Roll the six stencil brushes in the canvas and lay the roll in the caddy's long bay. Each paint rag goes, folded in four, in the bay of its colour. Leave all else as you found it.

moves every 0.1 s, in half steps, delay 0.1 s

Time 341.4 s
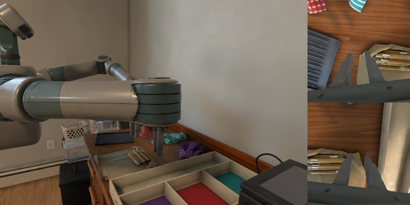C510 R505589430500600500531500405030e501515345 L474587476500600500573500432030e419492533

R490530501500528500500 L498528487500456500500e513506484
R493530501500522500500 L498530492500458500500
R496532500500514500500 L497534494501466498500
R498534499 L496538498501476498500
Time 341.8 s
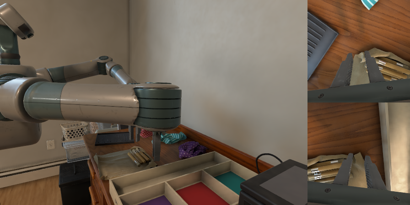C510 R503595430500600500514500401030e502518346 L474593474499600500589501454030e421493531

R498532499 L497540501498486499500
R499528502 L497540501
R499522502 L497534501
R497518501 L496526500
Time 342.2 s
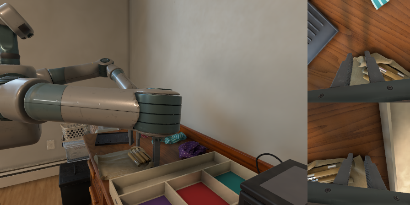C510 R503601430500600500513500401030e502521346 L474601474500600499593500462030e422498531

hold
hold
hold
R497498501 L497500501
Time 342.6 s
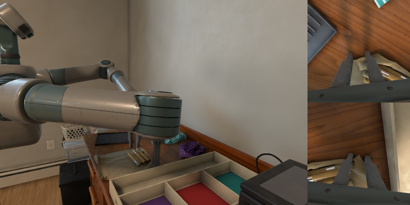C510 R503603430500600500513500401030e502522346 L474603474500600499592500462030e422499531

R497502501 L497502501
R497504501 L497504501
R497506501 L498506499500500500497
R497506501 L497508501500500500490
R499506502 L497508501500500500505
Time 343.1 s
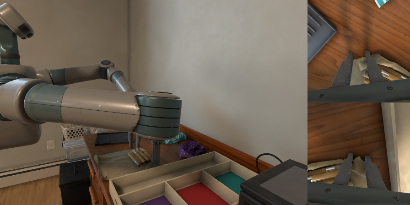C510 R503603430500600500513500401030e502522346 L474603474500600499592500462020e423499531

L497506501502500501509
L497506501
hold
hold
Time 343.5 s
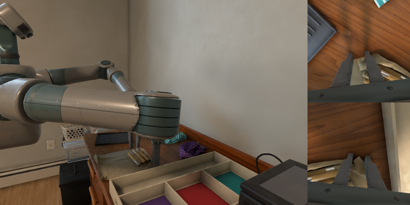C510 R503604430500600499513499401030e502522347 L474604474500600500592500462030e423499531

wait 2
R497506501501500498490 L497506501500500500490
R497506501501500498490 L497506501500500500490
R497504501501500498490 L495506502502500501490
L495506502502500501490
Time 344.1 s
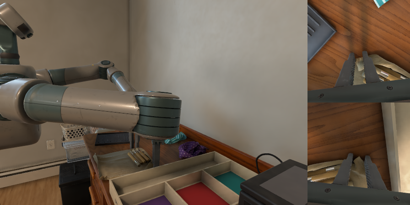C510 R503603430500600499513499401030e502522347 L474603474501600499592499462011e423499531

L496506500502500501495
R497506501502500501490 L496504500500500500495
R499504502502500501490
R499504502500500500490 L497506501
